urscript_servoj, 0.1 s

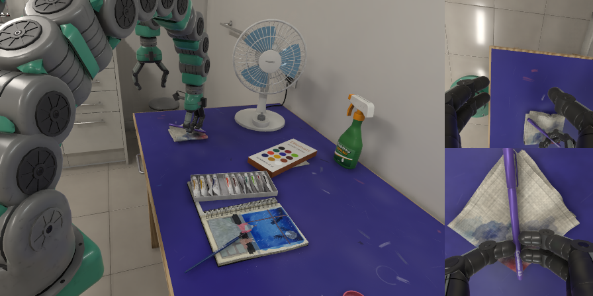R joints -25 20 4 14 -5 21 4, 702 18 19, -1 0 -100, 96 27 -1, 3, tips 0 -12 129, 12 8 130, -12 9 130. L joints 11 16 -6 15 9 24 145, 714 252 132, 0 0 -100, 86 -50 0, 76, tips 0 47 145, 12 -46 146, -12 -46 146. Camera -11 -615 498, 71 50 -50, 60 -80 7
servoj([-0.4292, 0.3474, 0.0703, 0.2527, -0.0828, 0.3644, 0.0762]) # right
rq_move(249) # right
set_thumb([0.000, -0.012, 0.129]) # right
set_index([0.012, 0.008, 0.130]) # right
set_middle([-0.012, 0.009, 0.130]) # right
servoj([0.1978, 0.2748, -0.1120, 0.2668, 0.1617, 0.4127, 2.5304]) # left
rq_move(102) # left
set_thumb([0.000, 0.047, 0.145]) # left
set_index([0.012, -0.046, 0.146]) # left
set_middle([-0.012, -0.046, 0.146]) # left

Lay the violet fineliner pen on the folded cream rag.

servoj([-0.4286, 0.3508, 0.0703, 0.2548, -0.0821, 0.3575, 0.0757]) # right
rq_move(255) # right
set_thumb([0.000, -0.009, 0.127]) # right
set_index([0.012, 0.004, 0.128]) # right
set_middle([-0.012, 0.007, 0.129]) # right
rq_move(101) # left
